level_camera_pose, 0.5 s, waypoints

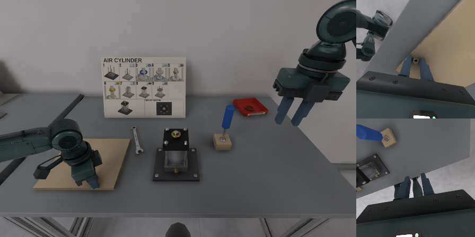R 273 240 304, 0 100 0, 99 0 -17, 28. L -272 471 274, 0 100 0, -48 0 88, 22. Base. Head 0 38. Camera 497, 0 62 79, 100 0 0
R568560326500600500599500483028 L432618318500600500452500588022 B500500500 E500500

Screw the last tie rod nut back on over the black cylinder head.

L432618319500600500452500588000 E501499
